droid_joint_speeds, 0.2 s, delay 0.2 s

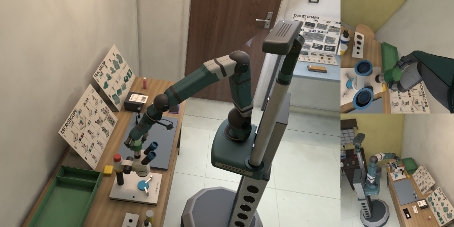R joints -41 7 111 24 -21, 458 345 337, 19 -12 -97, 54 84 0, 40, tips 16 19 124, 24 74 125, 6 73 125. Torso joints 660. Base. Camera 42 1157 1321, 23 -71 -66, -94 -34 4

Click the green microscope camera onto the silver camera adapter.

[0.01, -0.08, -0.12, 0.19, -0.01, 0.35, 0.000, -0.040, 0.000, 0.000, 0.038, 0.000, 0.000, 0.038, 0.000, 0.000, 0.000, 0.000, 0.00]
